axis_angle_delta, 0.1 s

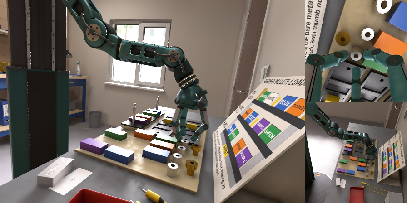R 549 267 54, 0 0 -100, -95 -32 0, 33, tips 0 -25 153, 21 12 152, -22 13 152. Base. Camera 799 -158 235, -69 71 -17, 70 71 10

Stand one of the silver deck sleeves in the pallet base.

position: 0.0 -0.1 -0.9; gripper: 2.3; thumb: 0.0 0.5 -0.2; index: -0.8 -0.4 -0.3; middle: 0.8 -0.4 -0.3
base: 0.0 0.0 0.0
